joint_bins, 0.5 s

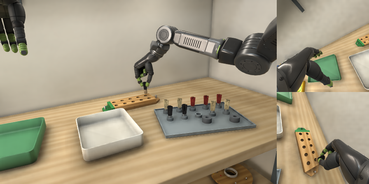R joints 40 33 -21 73 46 -69 -11, 596 -328 80, 0 0 -100, 95 30 0, 3, tips 16 34 124, 16 58 125, 7 46 62, -10 44 55, -23 42 51. L joints 95 33 -85 89 68 -71 46, 580 110 288, 0 0 -100, -98 21 0, 96, tips 15 12 123, 21 -106 124, 4 -106 125, -13 -107 122, -28 -104 102. Torso joints 382. Camera 62 254 322, 66 -67 -33, -73 -68 -7

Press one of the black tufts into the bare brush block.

119 129 131 134 127 140 128 0 128 128 128 128 128 128 128 128 128 128 128 128 128 128 128 128 128 128 128 128 128 128 255 128 128 128 128 128 128 128 128 128 128 128 128 128 128 128 128
